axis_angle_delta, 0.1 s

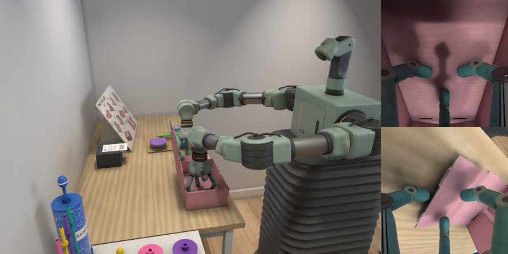R 534 -283 19, 0 33 -94, -1 94 33, 55, tips 0 -34 137, 31 18 136, -31 18 137. L 533 -25 2, 0 0 -100, 86 51 0, 44, tips 0 30 133, 25 -15 132, -26 -15 132. Base. Camera 727 923 677, -15 -91 -38, -99 17 -1

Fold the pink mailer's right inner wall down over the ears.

right position: 0.0 1.4 -0.5; rotation: 0.73 0.15 -0.66 0.8; gripper: 5.6; thumb: 0.0 -0.1 0.0; index: 0.0 0.0 0.0; middle: 0.0 0.0 -0.1
left position: -0.2 0.0 -0.5; rotation: 0.48 0.69 0.54 0.2; gripper: 5.2; thumb: 0.0 0.1 0.1; index: 0.4 -0.4 0.3; middle: -0.4 -0.3 0.3
base: 0.0 0.0 0.0
